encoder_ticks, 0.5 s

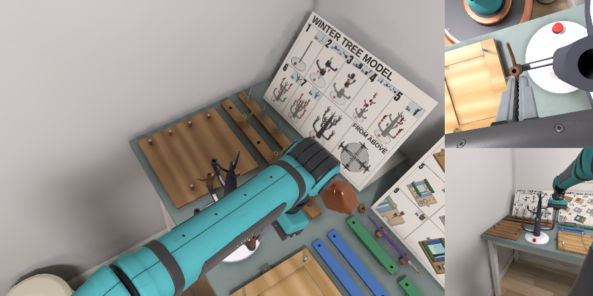R joints 49 -9 112 5 97 13, 349 -308 139, -16 31 -94, 89 45 0, 3. Base. Camera 16 -215 925, 58 -1 -81, -2 -100 0
2609,1942,3322,2102,3149,2200,3,0,0,2048

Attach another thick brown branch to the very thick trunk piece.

2609,1942,3324,2101,3147,2200,20,0,0,2048
